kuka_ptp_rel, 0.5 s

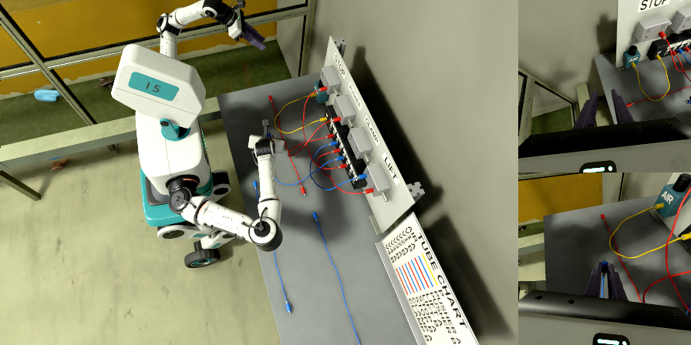R joints 110 42 -100 125 -85 43 21, 403 20 918, 22 63 -74, 91 -40 -8, 14. L joints 138 78 -94 114 -83 88 29, 462 358 1098, 66 -10 -75, -15 -99 0, 33. Torso joints 230. Base. Camera 226 -708 2109, 8 44 -90, 97 -24 -3

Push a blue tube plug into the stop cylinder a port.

R: PTP_REL {A1 4.63, A2 -5.34, A3 0.35, A4 -5.50, A5 0.60, A6 1.46, A7 11.70}
R: GRIP(0.0)
L: PTP_REL {A1 0.05, A2 -0.05, A3 0.04, A4 -0.08, A5 0.04, A6 0.07, A7 -0.02}
